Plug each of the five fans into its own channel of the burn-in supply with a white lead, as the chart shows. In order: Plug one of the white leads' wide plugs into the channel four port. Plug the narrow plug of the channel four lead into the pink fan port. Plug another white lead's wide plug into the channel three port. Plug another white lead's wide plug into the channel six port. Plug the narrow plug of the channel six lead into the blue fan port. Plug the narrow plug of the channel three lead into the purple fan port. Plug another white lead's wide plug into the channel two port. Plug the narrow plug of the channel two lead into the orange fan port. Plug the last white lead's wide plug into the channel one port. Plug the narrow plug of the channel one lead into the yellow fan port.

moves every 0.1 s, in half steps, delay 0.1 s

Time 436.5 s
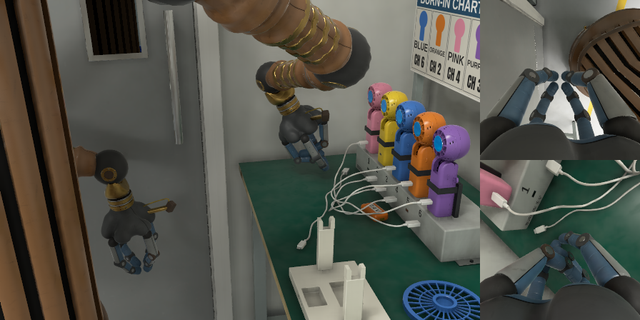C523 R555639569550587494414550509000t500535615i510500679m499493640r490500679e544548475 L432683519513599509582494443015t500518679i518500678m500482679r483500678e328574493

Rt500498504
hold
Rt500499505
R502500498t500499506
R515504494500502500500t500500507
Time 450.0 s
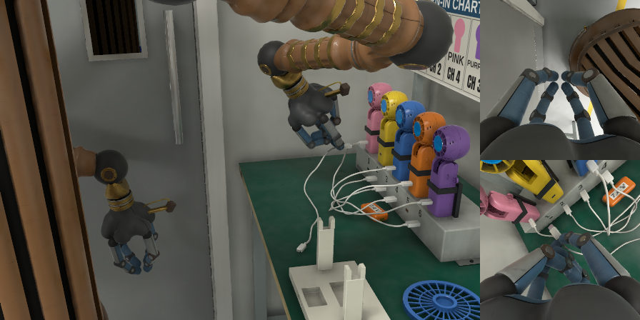C523 R560618551557581512420558483000t500535615i510501678m499493640r491501678e570537454 L432683519513599509582494443015t500518679i518500678m500482679r483500678e328574493

R523554491500510498500
R516550498
R509544507500502500500
R502538518
R497532526
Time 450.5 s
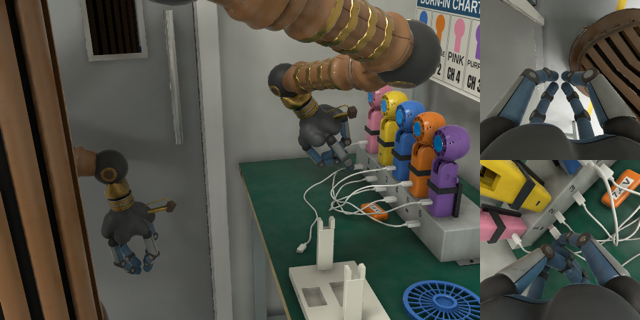C523 R567632550558581506420559490000t500536615i510501678m499493640r491501678e566544455 L432683519513599509582494443015t500518679i518500678m500482679r483500678e328574493

R496516535
R496504539502500500500
R496498523
R498498504
hold
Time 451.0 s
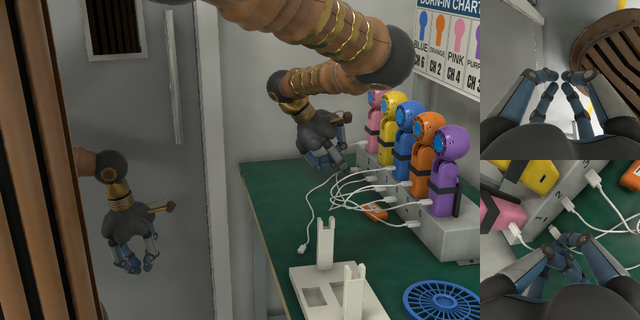C523 R566637559558581506419558490000t500535615i510501678m499493640r491501678e559546462 L432683519513599509582494443015t500518679i518500678m500482679r483500678e328574493

hold
hold
R508498499
R518500500e504490502
R518500500e502492504
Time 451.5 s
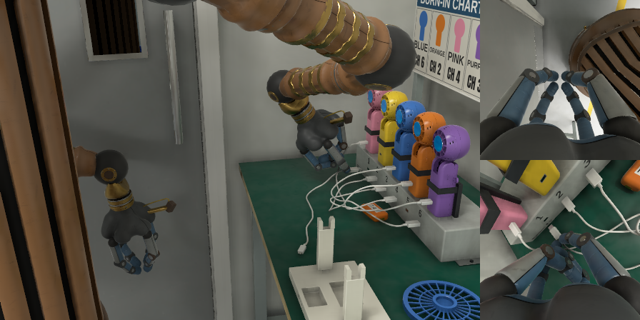C523 R567637559558581507420559490000t500536615i510501678m499493640r491501678e560546462 L432683519513599509582494443015t500518679i518500678m500482679r483500678e328574493

R514498501
hold
R502496498
hold
hold
